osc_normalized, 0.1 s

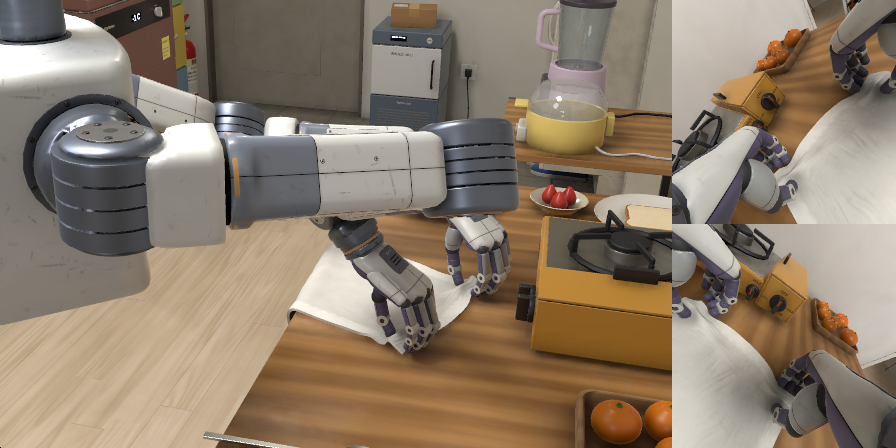R 480 -74 15, 1 1 -100, 59 -81 0, 25, tips 15 29 123, 21 68 125, 4 70 125, -12 69 122, -27 72 109. L 650 -1 15, 0 0 -100, -20 98 0, 25, tips 15 -28 123, 21 -66 124, 4 -70 124, -12 -69 122, -28 -71 109. Base. Camera -78 -894 643, 43 80 -42, 88 -47 2

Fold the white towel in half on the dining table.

[0.000, 0.000, 0.000, 0.000, 0.000, 0.000, 1.00, 0.000, 0.000, 0.000, 0.000, 0.000, 0.000, 0.000, 0.000, 0.000, 0.000, 0.000, 0.000, 0.000, 0.000, 0.000, 0.000, 0.000, 0.000, 0.000, 0.000, 0.000, 1.00, 0.000, 0.000, 0.000, 0.000, 0.000, 0.000, 0.000, 0.000, 0.000, 0.000, 0.000, 0.000, 0.000, 0.000, 0.000, 0.000, 0.000, 0.000]
